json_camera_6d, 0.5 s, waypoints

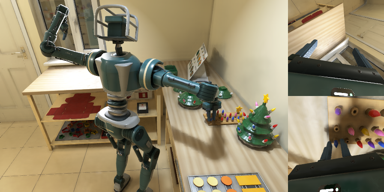R 446 151 1263, 9 93 36, 96 -18 23, 26. L -649 -480 1448, -48 48 74, -68 -73 3, 110. Base. Camera 835, -5 -86 -51
{"right": {"position": [0.446, 0.151, 1.263], "rotation": [-0.279, -0.319, 0.906, 0.956, -0.180, 0.231], "gripper": 0.026}, "left": {"position": [-0.649, -0.480, 1.448], "rotation": [-0.551, 0.489, -0.676, -0.685, -0.728, 0.031], "gripper": 0.110}, "base": [0.000, 0.000, 0.000]}

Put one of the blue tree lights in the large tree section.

{"right": {"position": [0.446, 0.151, 1.263], "rotation": [-0.279, -0.327, 0.903, 0.956, -0.184, 0.229], "gripper": 0.008}, "left": {"position": [-0.649, -0.480, 1.448], "rotation": [-0.551, 0.490, -0.676, -0.685, -0.728, 0.031], "gripper": 0.110}, "base": [0.000, 0.000, 0.000]}
